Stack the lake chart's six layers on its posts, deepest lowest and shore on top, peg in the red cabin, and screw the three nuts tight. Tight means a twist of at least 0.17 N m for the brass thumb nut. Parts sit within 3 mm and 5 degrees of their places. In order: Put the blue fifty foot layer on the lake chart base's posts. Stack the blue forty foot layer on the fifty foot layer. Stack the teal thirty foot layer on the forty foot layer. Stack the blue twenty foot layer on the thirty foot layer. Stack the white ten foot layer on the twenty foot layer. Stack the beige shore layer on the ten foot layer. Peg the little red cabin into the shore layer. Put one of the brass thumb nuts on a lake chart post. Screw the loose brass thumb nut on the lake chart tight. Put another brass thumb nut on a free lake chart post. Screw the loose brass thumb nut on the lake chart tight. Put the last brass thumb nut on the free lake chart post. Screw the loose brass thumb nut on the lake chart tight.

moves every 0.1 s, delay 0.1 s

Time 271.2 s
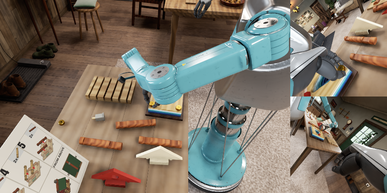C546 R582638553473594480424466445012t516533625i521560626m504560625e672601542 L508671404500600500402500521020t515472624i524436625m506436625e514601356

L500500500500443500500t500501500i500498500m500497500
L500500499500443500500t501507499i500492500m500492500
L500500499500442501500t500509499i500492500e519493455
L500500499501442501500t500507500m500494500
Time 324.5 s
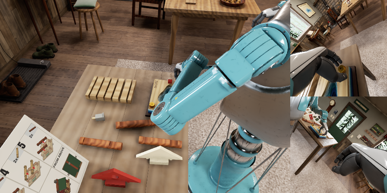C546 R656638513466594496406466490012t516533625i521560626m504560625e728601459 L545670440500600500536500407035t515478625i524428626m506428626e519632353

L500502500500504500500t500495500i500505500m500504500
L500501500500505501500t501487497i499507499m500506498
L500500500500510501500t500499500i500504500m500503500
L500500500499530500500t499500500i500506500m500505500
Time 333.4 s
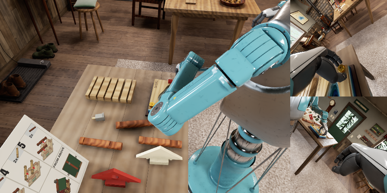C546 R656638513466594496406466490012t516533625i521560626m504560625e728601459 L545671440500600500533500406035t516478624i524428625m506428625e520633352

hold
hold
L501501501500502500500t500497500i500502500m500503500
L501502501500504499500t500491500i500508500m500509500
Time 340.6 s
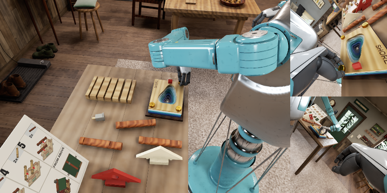C546 R656638513466594496406466490012t516533625i521560626m504560625e728601459 L545671440500600500468500595015t513469624i524438626m506440624e515605404

L498500500500498501500t503488497i498507498m500504498
L498500500500495501500t500499500i499501500m500501500
L498501500501484500500t500501500i499499500m500499500
L498501500501466500500t501502500i500498500m500499500
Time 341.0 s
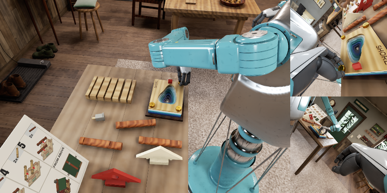C546 R656638513466594496406466490012t516533625i521560626m504560625e728601459 L545671440499600499463500593017t512470624i524437626m506439625e514605402

L498501500501452500500t501502500i500498500m500498500
L499500500501447500500t501502500i500497500m500498500e479506463
L500500500501446500500t501507500i500491500m500494500
L500500500501446499500m500493499
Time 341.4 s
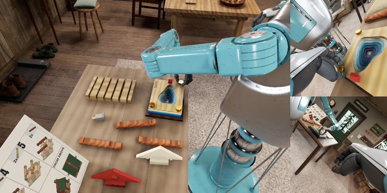C546 R656638513466594496407466490012t516533625i521560626m504560625e728601459 L545671440498600500413499549022t513472624i524435626m506434625e506608388

L500500501501446499500t502505500m501494500e484502452
L500500501501446499500
L500499500502447499500i500500499
L500499500502448499500
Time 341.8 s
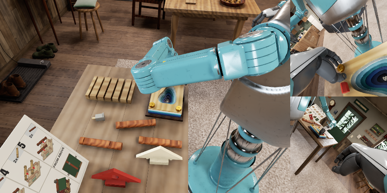C546 R656638513466594496406466490012t516533625i521560626m504560625e728601459 L544672440498600499404498473035t514478624i524427626m506428625e500608369

L502499500501448499500e501508461
L503499500501448499500e514527462
L502499500502447499500e523536466
L500499500502446500500
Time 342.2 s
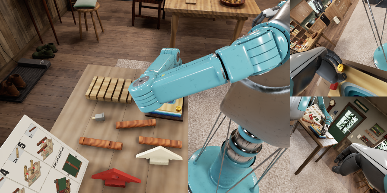C546 R656638513466594496406466490012t516533625i521560626m504560625e728601459 L545672440498600498448498414035t514478624i524428625m507428625e505617354

L500499501502446500500
L501499501503447500500
L501498501503454500500
L500498500502474500500
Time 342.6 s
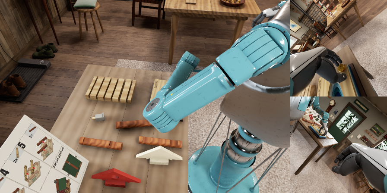C546 R656638513466594496406466490012t516533625i521560626m504560625e728601459 L545672440499600499529499404035t514478624i524428625m507428625e518632352

L500499500501491500500
hold
hold
L501499501501502500500t500496500i500503500m500504500
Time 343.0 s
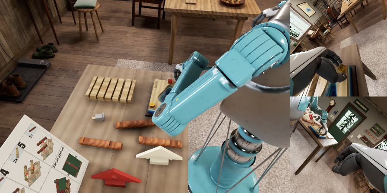C546 R656638513466594496406466490012t516533625i521560626m504560625e728601459 L545671440499600500537500407035t515478624i524428625m507428625e520633353

L501499502501504500500t500491500i500509500m500510500
L501499501500505499500t500489500i500511500m500512500
L500500500500509499500t500495501i500505501m500501500
L500500500500528500500t501493498i499501499m500502498
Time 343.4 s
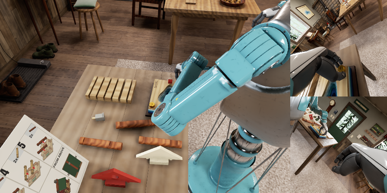C546 R656638513466594496406466490012t516533625i521560626m504560625e728601459 L545671440500600500528500404019t515471625i524437625m507437626e518631352

L500500500500547500500t503479492i498506497m499508495
L499500500500553500500t504469486i497513495m499516493
L498499501500551500500t503468485i498514495m499517493
L499498502500550499500t500470486i498514495
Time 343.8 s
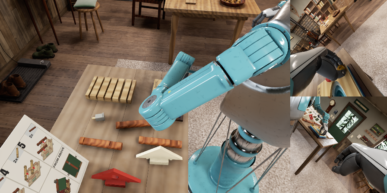C546 R656638513466594496406466490012t516533625i521560626m504560625e728601459 L545672440499600500466499406014t519467623i523438624m506437624e505617353

L499499502500549499500t499468485i498516494m499518492
L499499502500550499500
L499499502500555500500t498468485
L500499502500559500500t497469485m501516493
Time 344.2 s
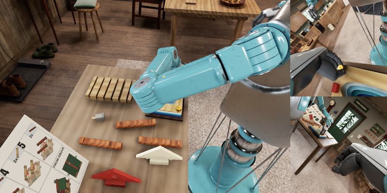C546 R656638513466594496406466490012t516533625i521560626m504560625e728601459 L545672440499600500411500454013t519467623i523438624m504438624e502612367

L500499502500560500500
L500499502500560500500t496471486i498514495m501515493e514493555
L501499502499560500500t496471487i498513495m500515493e516487555
L501499502499560501500t495472488i498513496
